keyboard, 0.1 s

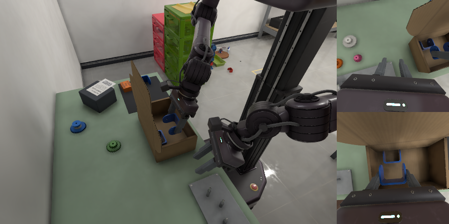R 20 497 465, -32 94 -13, -37 0 93, 65. L 88 462 280, -57 82 -2, -3 0 100, 36. Base. Camera 1396, 0 69 72, 100 0 0

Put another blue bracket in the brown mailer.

R> f7 x10
